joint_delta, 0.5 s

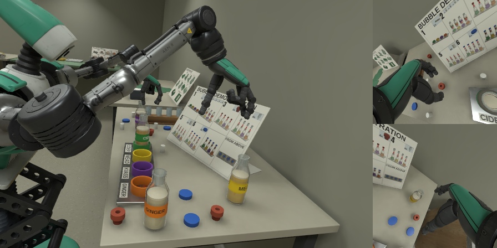R joints 120 49 -66 79 74 -93 26, 636 -291 1091, 0 0 -100, 100 0 0, 96, tips 15 -12 123, 24 105 124, 6 106 125, -10 40 67, -22 39 60. L joints 121 59 -79 123 72 -104 82, 505 210 988, 0 0 -100, -90 -43 0, 51, tips 15 -14 124, 24 -79 126, 6 -80 125, -10 -41 65, -21 -40 59. Torso joints 131. Base. Camera 385 -835 1231, 26 92 -30, 96 -24 12

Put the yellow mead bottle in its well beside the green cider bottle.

R467440484423463557484481t500514501i500484501m500487500r500500500l500500500 L500499500500500499500501t500500500i500499500r500500500l500500500 B500500500
